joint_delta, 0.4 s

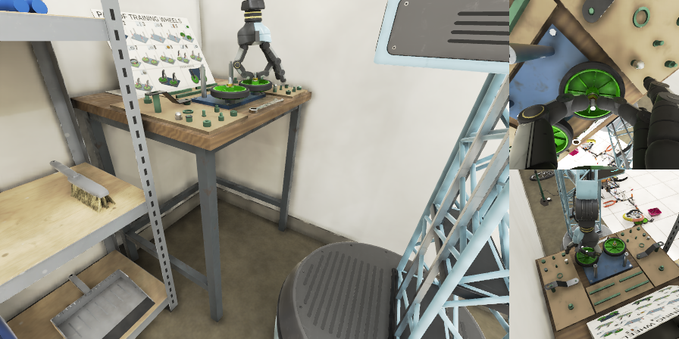R joints 17 39 -8 113 1 31 117, 594 -253 872, -7 -5 -100, -77 -63 9, 10, tips 0 -20 158, 30 94 176, 0 13 160, -30 95 176. Torso joints 530. Base. Camera 146 586 1012, 40 -78 -49, -88 -48 3

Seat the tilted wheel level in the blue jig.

R494502492498513503523490t500512494i500500499m500481489r500501500
